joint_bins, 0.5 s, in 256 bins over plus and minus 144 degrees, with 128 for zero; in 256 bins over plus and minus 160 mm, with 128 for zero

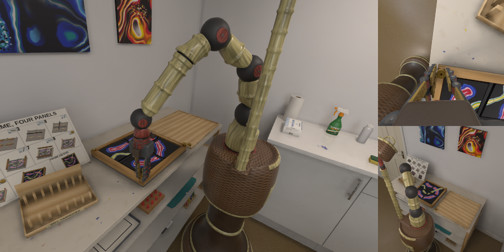R joints -53 14 36 96 0 34 -49, 347 421 935, 0 1 -100, 98 20 0, 24. Torso joints 269. Base. Camera -106 883 1515, 41 -79 -45, -86 -51 10

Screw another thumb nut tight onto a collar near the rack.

129 128 128 128 128 128 183 28 128 128 128 128
